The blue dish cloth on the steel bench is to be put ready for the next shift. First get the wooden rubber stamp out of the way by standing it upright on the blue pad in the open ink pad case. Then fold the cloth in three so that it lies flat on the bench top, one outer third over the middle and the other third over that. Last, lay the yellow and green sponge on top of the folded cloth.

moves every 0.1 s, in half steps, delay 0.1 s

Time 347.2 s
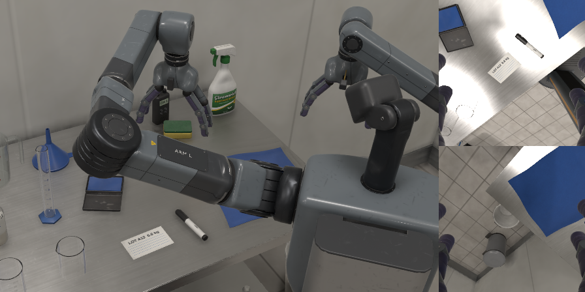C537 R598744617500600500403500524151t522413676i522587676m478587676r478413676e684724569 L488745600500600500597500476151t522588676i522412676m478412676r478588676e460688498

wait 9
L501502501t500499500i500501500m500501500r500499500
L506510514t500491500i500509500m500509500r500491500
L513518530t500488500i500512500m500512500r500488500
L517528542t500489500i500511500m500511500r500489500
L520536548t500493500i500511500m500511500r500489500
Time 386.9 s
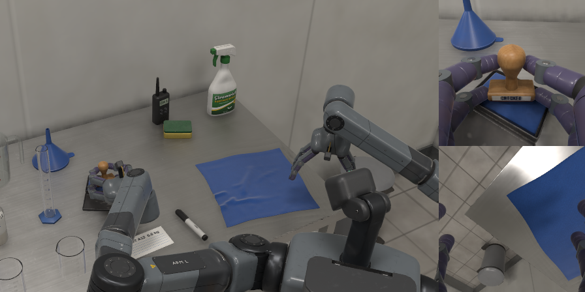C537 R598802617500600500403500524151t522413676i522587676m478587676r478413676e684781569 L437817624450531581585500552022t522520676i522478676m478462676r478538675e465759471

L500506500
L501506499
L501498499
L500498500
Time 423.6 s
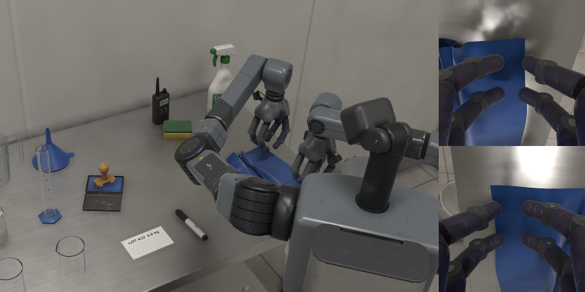C537 R595819634498600498420497440022t522480675i522520675m478521675r478480675e683746569 L563819678498600498580503560021t522521676i522480675m478481675r478519675e507770591

L503502500
hold
hold
R500510500 L500512500
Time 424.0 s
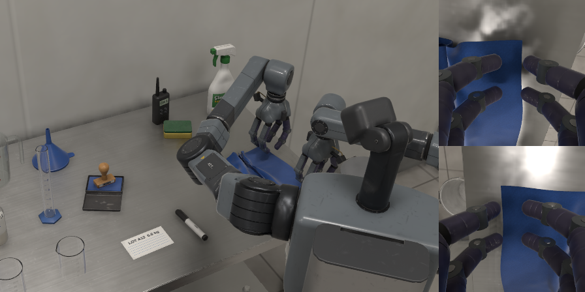C537 R596820635498600499421498439024t522478676i522522676m478521676r478478676e683746569 L563820678498600498579503561024t522522675i522478676m478479676r478522676e507771591

R500520500 L501522499
R500520500 L501524499
R499516501 L499518499
L499510499
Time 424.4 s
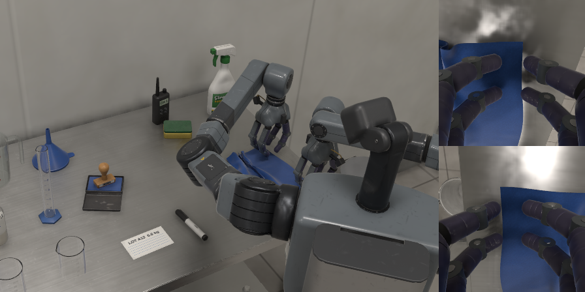C537 R596824635498600499421498439024t522478676i522522676m478521676r478478676e683748569 L563824678498600498579503561024t522522675i522478676m478479676r478522676e507772591

hold
R501500499
hold
hold
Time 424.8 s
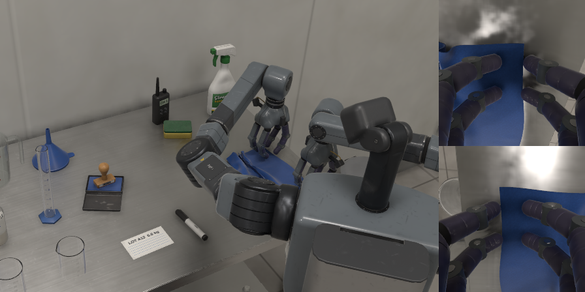C537 R596825635498600499421498439024t522478676i522522676m478521676r478478676e683748569 L563825678498600498579503561024t522522675i522478676m478479676r478522676e507772591

hold
R500500500 L500500500
R500502500 L500502500
R500504500 L500504500
R500506500 L500506500
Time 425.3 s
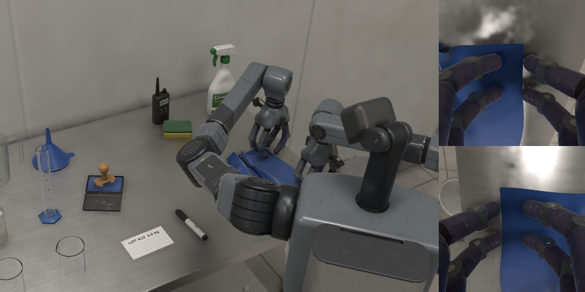C537 R596825635498600499421498439024t522478676i522522676m478521676r478478676e682748569 L563826678498600498579503561024t522522675i522478676m478479676r478522676e507772591

R500506500 L500506500
R500506500 L500508500
hold
L500506500r500500501
Lt500499500i500504499m500504499r500497500
Rt500500499i500500499r500500499 Lt500496499i500508498m500508498r500493498
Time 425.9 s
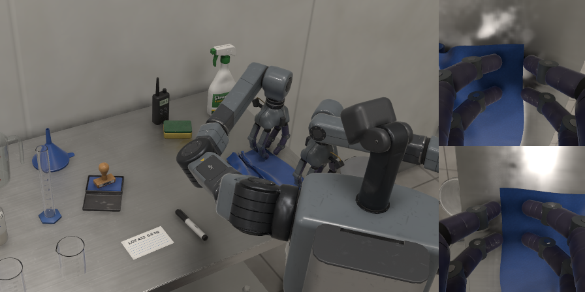C537 R596825635498600499421498439024t522478676i522522676m478521676r478479676e682748569 L563826678498600499579502561024t522522675i522479676m478479676r478521676e507772591

Lt500500501i500499500m500499500r500501500
R499506499 L499506499t500501501r500503501
hold
Rt500503501i500497501m500495500r500503501 Lt500497501i500503501m500503501r500497501
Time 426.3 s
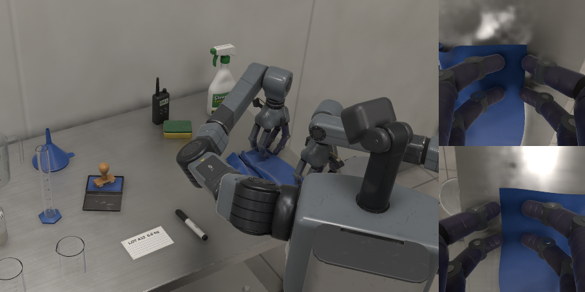C537 R596826635498600499421498439024t522478675i522521675m478521676r478479675e682749569 L563826678498600499579502561021t522520675i522480675m478480675r478520675e507773590

hold
Rt500504500i500496500m500495500r500504500 Lt500495500m500505500r500496500
Rt500505500i500495500m500495500r500505500 Lt500494500i500505500m500505500r500495500
Rt500505500i500495500m500495500r500505500 Lt500495500i500505500m500505500r500495500
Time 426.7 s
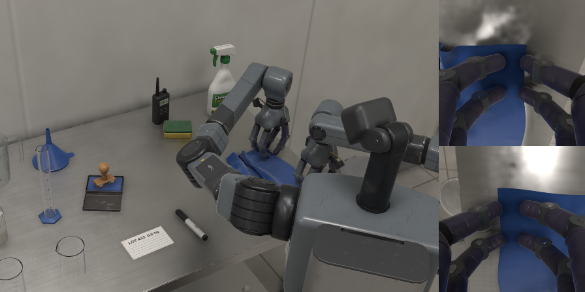C537 R596825635498600499421498439017t522482676i522518676m478516676r478482676e682749569 L563826678498600499579502561014t522516676i522483676m478484676r478517676e507772590

R500506500t500505500i500495500m500495500r500505500 Lt500495500i500505500m500505500r500495500
Rt500505500i500495500m500495500r500505500 Lt500495500i500505500m500505500r500495500
Rt500505500i500495500m500495500r500505500 Lt500495500i500505500m500505500r500495500
Rt500505500i500496500m500495500r500505500 Lt500495500i500505500m500505500r500495500
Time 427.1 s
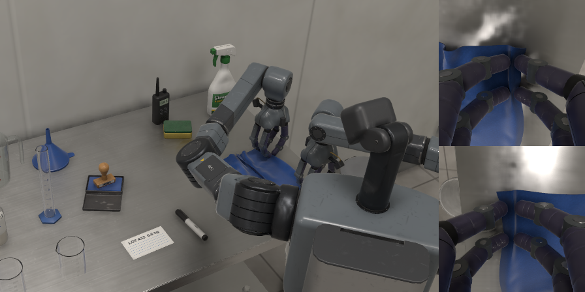C537 R596825635498600499421498439004t522488676i522512676m478510676r478487676e682749569 L563826678498600499579502561001t522510676i522490676m478490676r478511676e507772590

Rt500505500i500495500m500495500r500505500 Lt500495500i500505500m500505500r500495500
Rt500505500i500495500m500494500r500506500 Lt500493499i500506499m500506499r500494499
Rt500506499r500507499 L499508501t500498499i500502499m500504499r500493499
Rt500504499i500496499m500495498r500505498 Lt500494497i500508497m500507497r500492497
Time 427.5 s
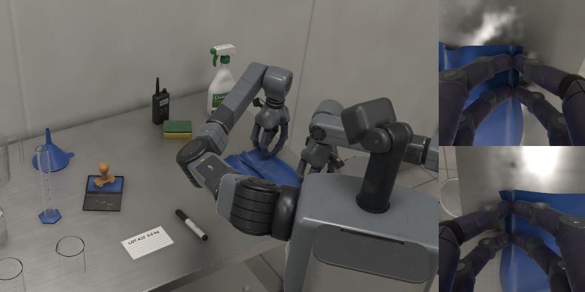C537 R596825635498600500421498439000t522491677i522510677m478508678r478489678e682748569 L563825678498600499579502561000t522508678i522490677m478491677r478510677e507772591

R500508500t500508496i500490496m500489495r500511495 L497508500t500490496i500513495m500512495r500488495
Rt500511495i500485494m500485493r500515493 Lt500489495i500515493m500515493r500486493
R500506500r500516493
hold
Li500515494
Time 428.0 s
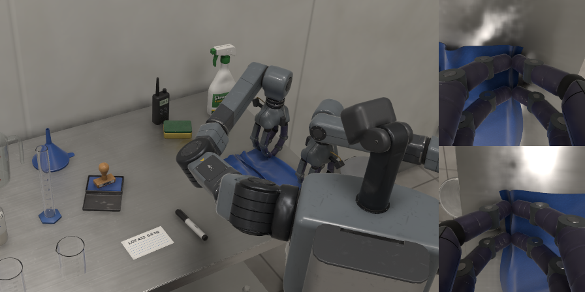C537 R596825635498600499421498439000t522491677i522509677m478507677r478490677e682748569 L563825678498600499579502561000t522507677i522491677m478492677r478510677e507772590

hold
hold
hold
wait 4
R500500500 L500502500m500514494
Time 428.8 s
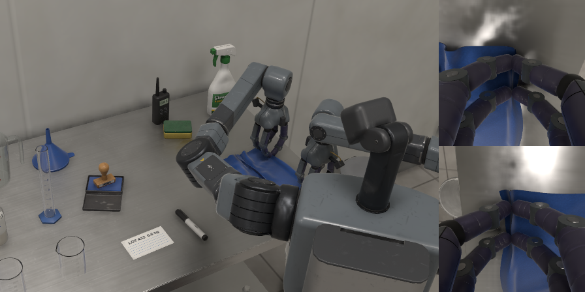C537 R596825635498600499421498439000t522491677i522509677m478507677r478490677e682748569 L563825678498600499579502561000t522505676i522494676m478492677r478510677e507772590

R500496500 L500496500
R500488500i500486494 L499490499
R497480497 L497482497
R494474494 L494474494
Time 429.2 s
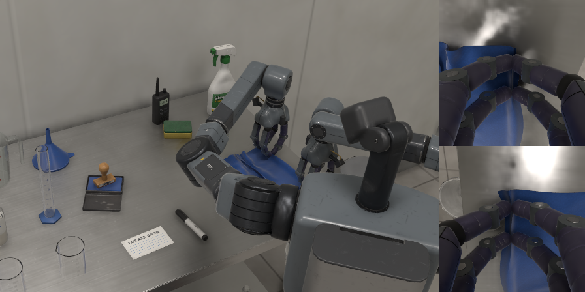C537 R596823635498600499421498439000t522491677i522509677m478507677r478490677e683748569 L563823678498600498579503561000t522505676i522494676m478492677r478510677e507772591

R490474493 L491472492
R487474490 L487474490
R487476490 L489476492
R493484496 L494484494
